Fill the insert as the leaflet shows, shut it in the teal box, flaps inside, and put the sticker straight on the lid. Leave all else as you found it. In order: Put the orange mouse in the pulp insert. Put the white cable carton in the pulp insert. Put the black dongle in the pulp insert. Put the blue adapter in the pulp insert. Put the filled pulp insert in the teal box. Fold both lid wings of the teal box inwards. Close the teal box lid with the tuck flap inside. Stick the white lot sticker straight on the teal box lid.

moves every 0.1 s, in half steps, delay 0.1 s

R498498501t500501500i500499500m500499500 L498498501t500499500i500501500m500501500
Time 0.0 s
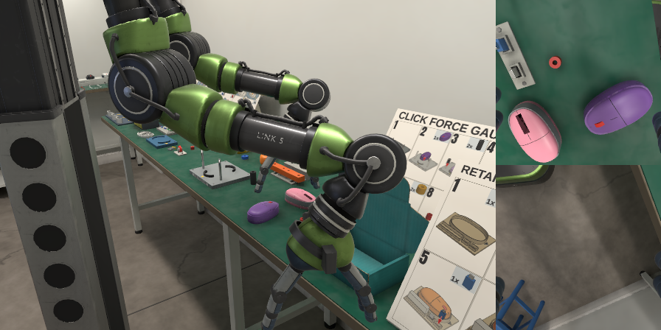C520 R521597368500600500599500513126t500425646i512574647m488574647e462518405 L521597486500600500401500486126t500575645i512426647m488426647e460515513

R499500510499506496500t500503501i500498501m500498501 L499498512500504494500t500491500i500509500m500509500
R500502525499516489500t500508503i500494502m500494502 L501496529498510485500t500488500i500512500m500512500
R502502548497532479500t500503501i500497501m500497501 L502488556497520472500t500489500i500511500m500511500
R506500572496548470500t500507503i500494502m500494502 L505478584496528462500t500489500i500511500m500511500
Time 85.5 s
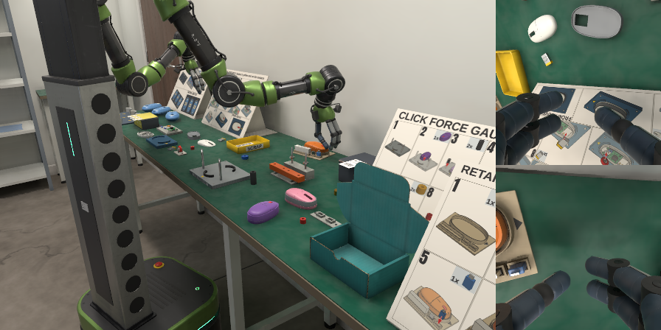C520 R569605589523596485562474426013t500484645i512515647m488514647e481549572 L441572716530587461476546585028t500523645i512478646m488478646e378554664

R522502518481398476500
R518500519478398480500
R513498520477398484500
R508498523474398487500
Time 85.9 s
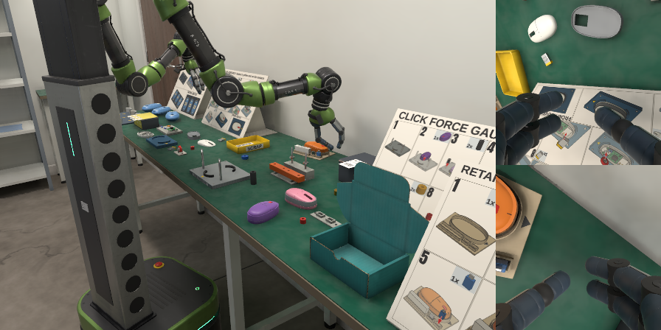C520 R574606591543590496587457474013t500484645i512515647m488514647e480550573 L441572716530587461476546585028t500523645i512478646m488478646e378554664

R503496521471398492500
R496492522470398496500
R492488521467400499500
R489484520464400503500
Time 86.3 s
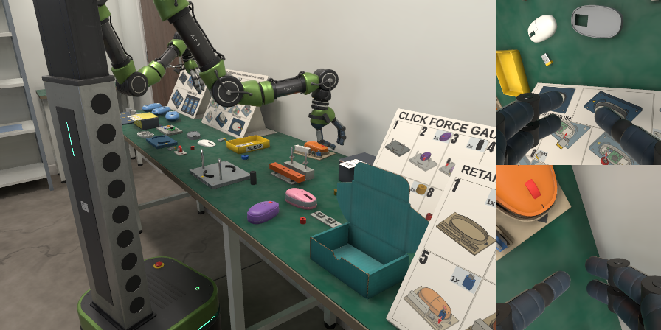C520 R576606595547588509582453532013t500484645i512515647m488514647e480550576 L441572716530587461476546585028t500523645i512478646m488478646e378554664

R485480519464400505500
R483478518463402507500
R478476519463402507500
R475476522463402509500
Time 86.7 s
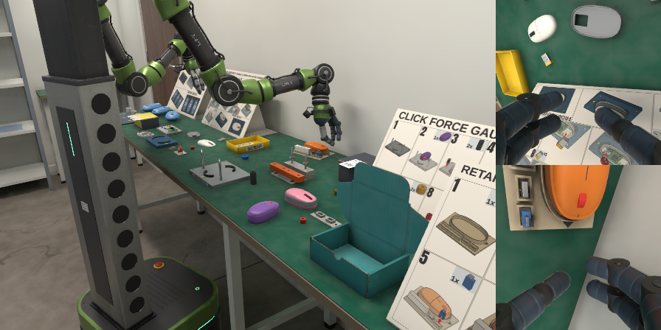C520 R574603599537591516551466579013t500484645i512515647m488514647e479549578 L441572716530587461476546585028t500523645i512478646m488478646e378554664

R474476526464400509500
R473478530466400512500
R474482535468400510500
R475486539470402511500
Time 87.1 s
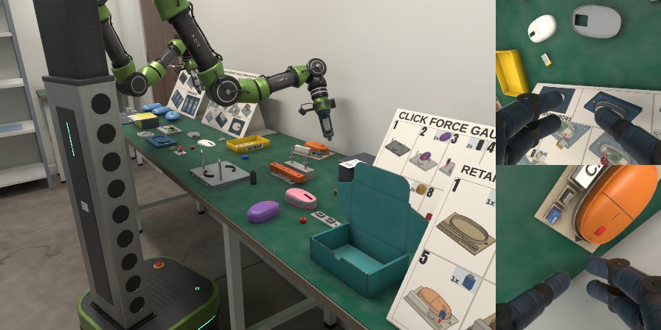C520 R570600603523596514500486599013t500484645i512515647m488514647e477550581 L441572716530587461476546585028t500523645i512478646m488478646e378554664

R479490542477408508500
R481494539481420507500
R485500531486438505500
R489502524491456504500
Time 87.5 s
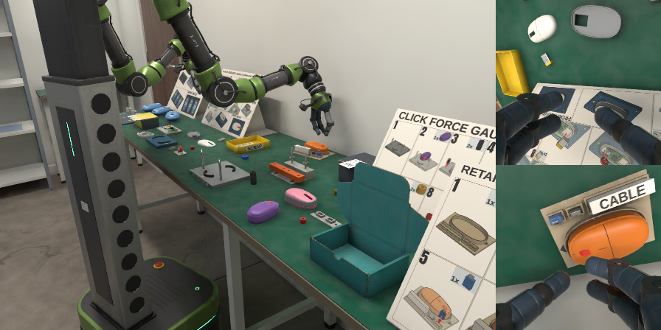C520 R567598609513599510455497589013t500484645i512515647m488514647e474551583 L441572716530587461476546585028t500523645i512478646m488478646e378554664

R494500515496474501500
hold
hold
hold
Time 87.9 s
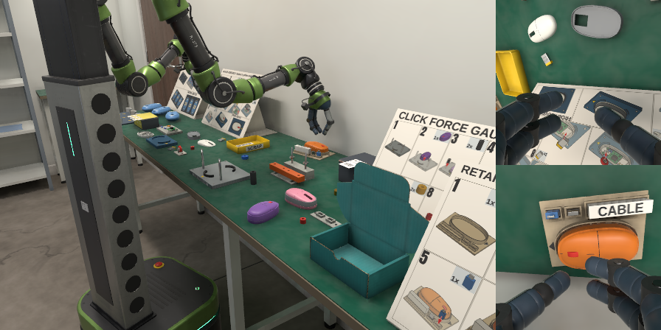C520 R565598613508599507434501575013t500484645i512515647m488514647e472552583 L441572716530587461476546585028t500523645i512478646m488478646e378554664

hold
R493510504t500492501i500508500m500509500
R487522509t500483501i500517500m500517500
R482534514t500476500i500524499m500524499
R481538518t500474500i500527500m500527500
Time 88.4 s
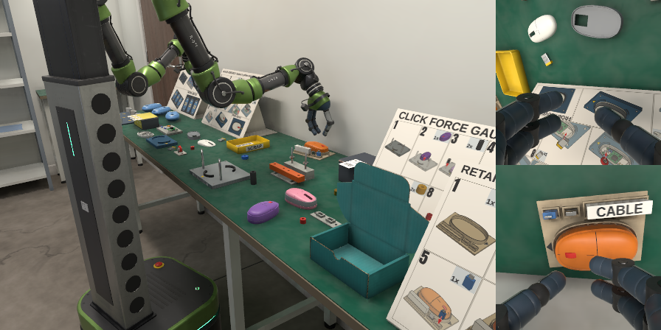C520 R564600613508599507434500575027t500477646i512521647m488521647e472552583 L441572716530587461476546585028t500523645i512478646m488478646e378554664

R481538516t500473499i500528499m500528499
R484536512t500473500i500528500m500527500
R487534509t500476499m500524499
R492532506i500515499
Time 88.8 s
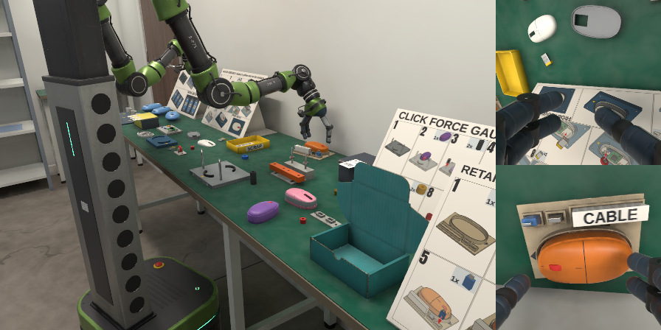C520 R562606616509599507434501575093t500444646i512555647m488554647e470552583 L441572716530587461476546585028t500523645i512478646m488478646e378554664

R495530503
R496528501i500505500m500503500
R498528499i500502500
R498526499
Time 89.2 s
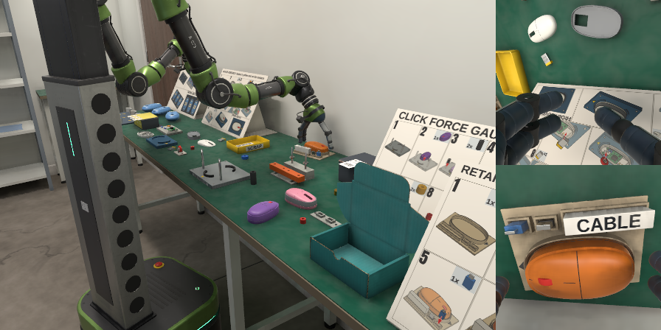C520 R561612617508599507434500575123t500429645i512569646m488569646e470552584 L441572716530587461476546585028t500523645i512478646m488478646e378554664

R498526499
R498522499
R498516499
hold
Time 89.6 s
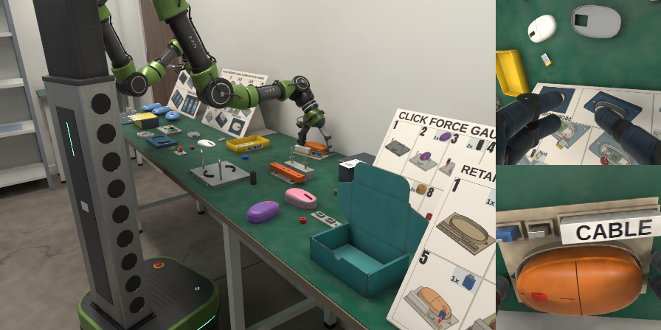C520 R561616617508599507434500575124t500429645i512570647m488570647e470552584 L441572716530587461476546585028t500523645i512478646m488478646e378554664

hold
hold
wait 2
R501500498500500500500
hold
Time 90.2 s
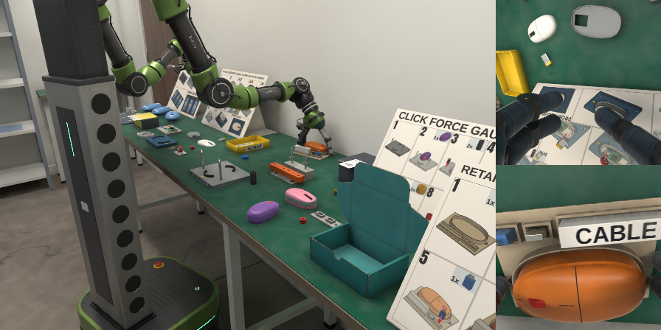C520 R561617617508599507434500575124t500429645i512570646m488570647e470552584 L441572716530587461476546585028t500523645i512478646m488478646e378554664

hold
hold
Rt500505500i500495501m500496500
Rt500513500i500487500m500488500
hold
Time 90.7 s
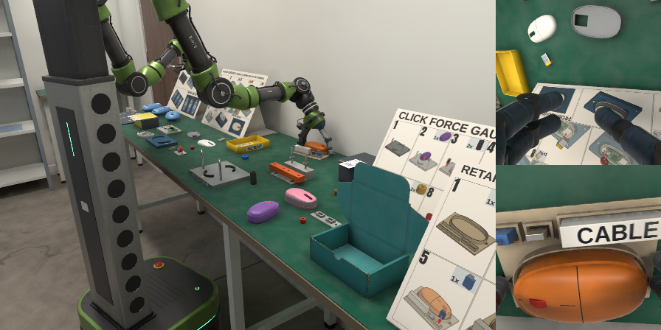C520 R561618617508599507434500575124t500429645i512571646m488570647e470552584 L441572716530587461476546585028t500523645i512478646m488478646e378554664

Rt500512500i500487500m500489499
Rt500503501i500497501m500500501
Rt500508502i500492503m500497502
Rt500514502i500487503m500492502
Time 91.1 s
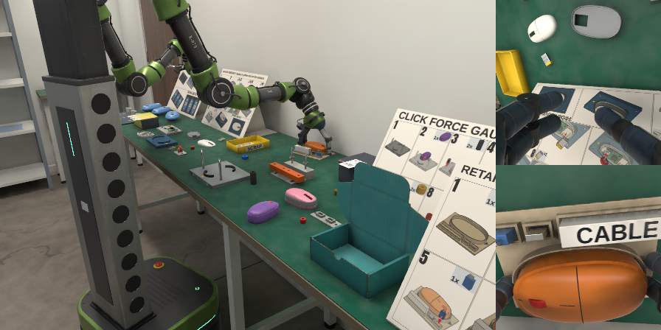C520 R561618617508599507434500575108t500438645i512565645m488562646e470552584 L441572716530587461476546585028t500523645i512478646m488478646e378554664

Rt500515502i500486503m500489502
Ri500484502m500488501
hold
Rt500515501
hold
R498498499
R498484499
R496464501
R480438505500498500500
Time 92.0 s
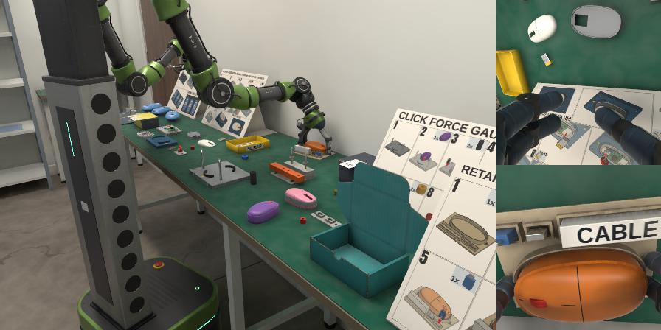C520 R561617617508599507434500575106t500439645i512564646m488561647e470552584 L441572716530587461476546585028t500523645i512478646m488478646e378554664

R456422509500496500500
R423422517500490500500
R396430526500488500500
R376438531502486501500
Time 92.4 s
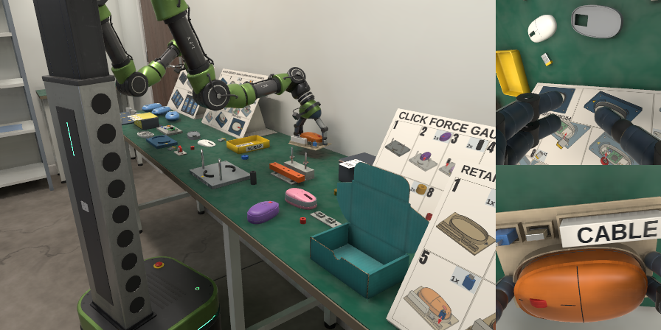C520 R556606619508599507432500573106t500439645i512564646m488561647e465554582 L441572716530587461476546585028t500523645i512478646m488478646e378554664

R370442531502484501500
R367444533502484501500
R365446532502484501500
R365446532502484501500
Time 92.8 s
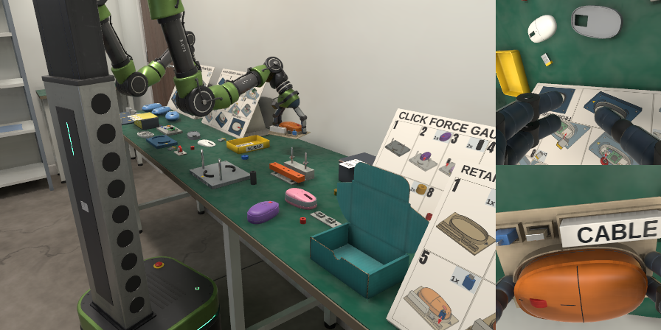C520 R535597624508599509426500567106t500439645i512564646m488561647e452558577 L441572716530587461476546585028t500523645i512478646m488478646e378554664

R368448531502484501500
R376452529502486501500
R391456527501488502500
R414466521501490502500
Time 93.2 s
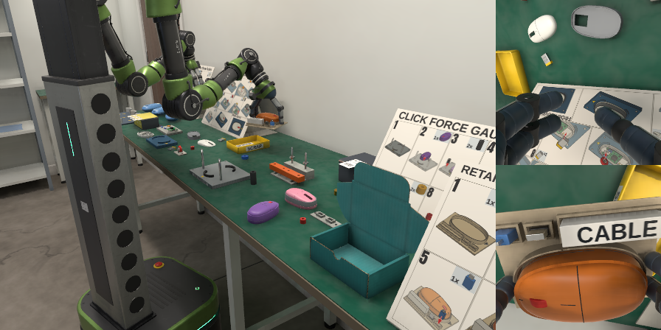C520 R514588630508599510420500561106t500439645i512564646m488561647e443559571 L441572716530587461476546585028t500523645i512478646m488478646e378554664

R438476517501492502500
R463486509
hold
Rt500516502i500488502m500486502
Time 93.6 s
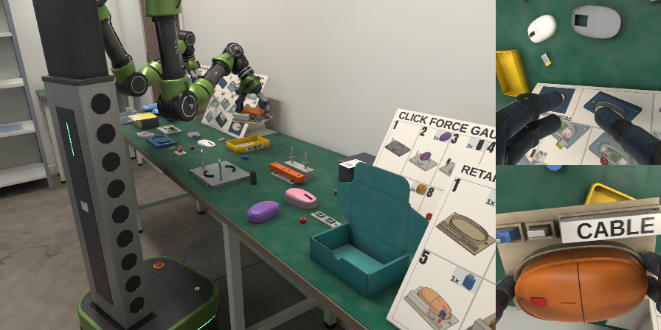C520 R502584633507599511418499557104t500440645i512561647m488561647e441559569 L441572716530587461476546585028t500523645i512478646m488478646e378554664

hold
hold
B498498499
B491493496
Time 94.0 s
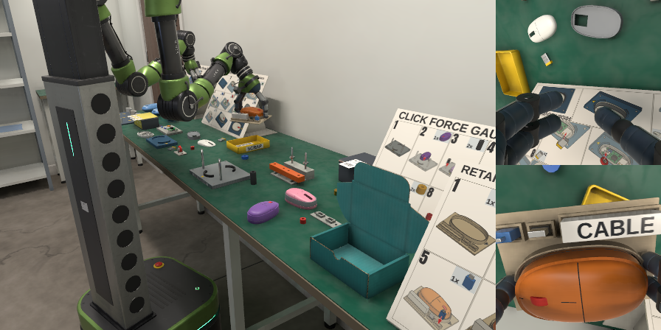C520 R502583633507599511418499557104t500440645i512561647m488561647e441559569 L441572716530587461476546585028t500523645i512478646m488478646e378554664

B482486492
B473479488
B465472485
B457467482
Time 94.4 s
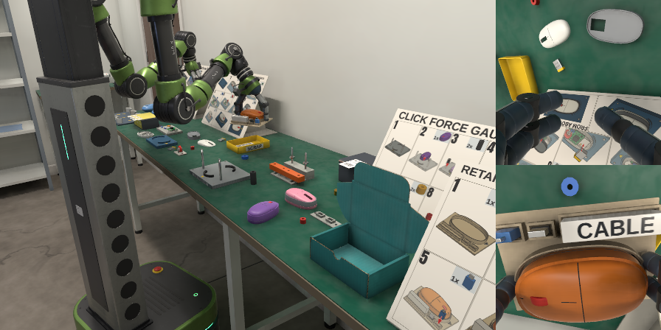C520 R502583619507599511419499559104t500440645i512561647m488561647e440559558 L444572704529587460479547586028t500523645i512478646m488478646e379554655

B452464480
B450462478
B450461477
B450461478
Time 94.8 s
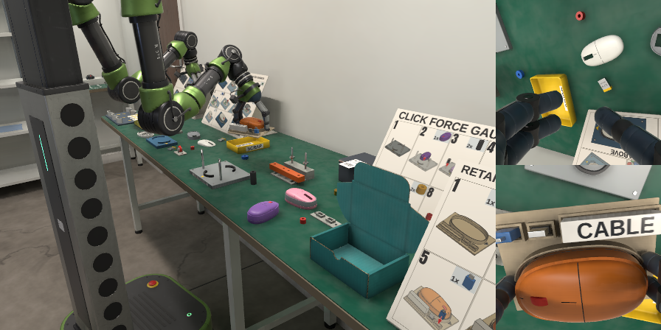C520 R501583584508599511423499564104t500440645i512561647m488561647e435559530 L449571672527587459484546587028t500523645i512478646m488478646e381554630

B453463480
B457467481
B463472483
B471478487
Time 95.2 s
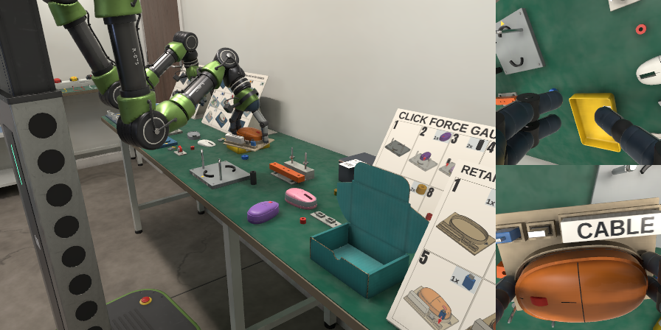C520 R499583552508599511427499568104t500440645i512561647m488561647e429559501 L452571643524587457489546588028t500523645i512478646m488478646e381554604

B480484491
Ri500489501 B490492495
B497496498
B499493498
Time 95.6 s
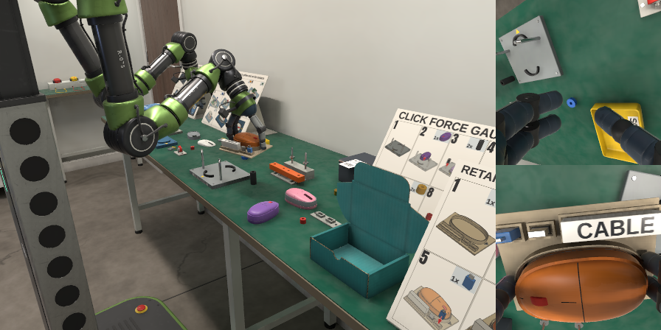C520 R497583539509599511429499570104t500440645i512561647m488561647e426559487 L452571632523587457492546589028t500523645i512478646m488478646e381554593

B497486496
B495478493
B493470490
B491463487
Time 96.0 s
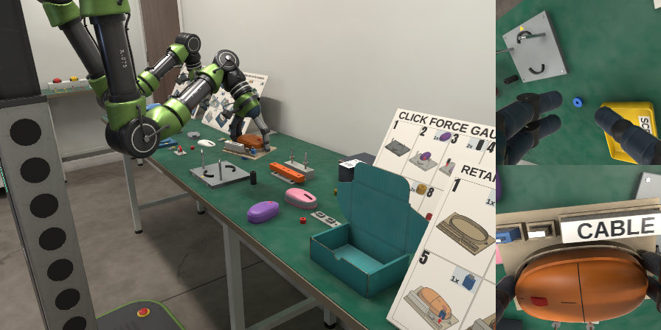C520 R500583533509599509430499571104t500440645i512561647m488561647e428559481 L457572626522587456493547588028t500523645i512478646m488478646e384554587

B490457485
B489451483
B487446481
B486442480
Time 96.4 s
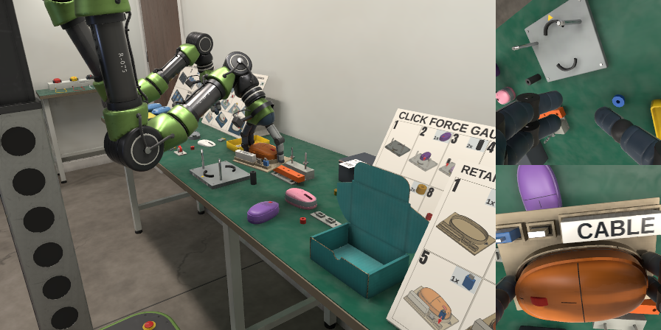C520 R509583507509599509433499575104t500440645i512561647m488561647e434559462 L471572602520587455497546589028t500523645i512478646m488478646e395554569

B486438479
B485435477
B484433476
B483432476
